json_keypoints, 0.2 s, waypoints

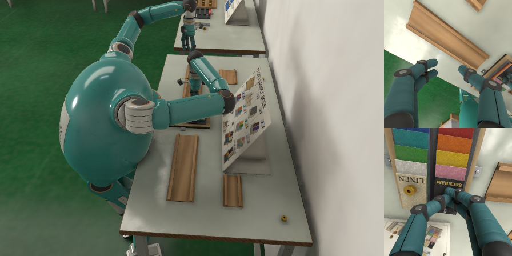R 382 89 911, 1 0 -100, 23 97 1, 0, tips 0 -1 143, 12 2 145, -12 0 145. L 449 380 1043, 0 0 -100, 13 -99 0, 40, tips 0 29 145, 12 -28 146, -12 -28 146. Base. Camera -58 -1113 1813, 26 72 -64, 94 -33 1
{"right": {"points": [381.8, 88.3, 1031.3, 380.1, 79.1, 911.2, 384.7, 98.6, 911.4], "thumb": [0.0, -1.3, 143.3], "index": [11.5, 2.2, 145.0], "middle": [-11.5, -0.1, 144.9]}, "left": {"points": [450.0, 380.6, 1162.6, 453.2, 350.6, 1042.7, 445.6, 410.0, 1042.6], "thumb": [0.0, 29.2, 145.5], "index": [11.5, -27.8, 146.4], "middle": [-11.5, -27.8, 146.5]}, "base": [0.0, 0.0, 0.000]}

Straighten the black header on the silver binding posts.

{"right": {"points": [382.7, 88.9, 1030.3, 382.5, 79.7, 910.2, 383.9, 99.6, 910.4], "thumb": [0.0, 0.2, 142.8], "index": [11.5, 1.4, 144.8], "middle": [-11.5, -0.7, 144.4]}, "left": {"points": [450.2, 380.7, 1162.4, 453.4, 350.8, 1042.5, 445.8, 409.9, 1042.4], "thumb": [0.0, 28.7, 146.0], "index": [11.5, -27.4, 146.3], "middle": [-11.5, -28.0, 146.4]}}
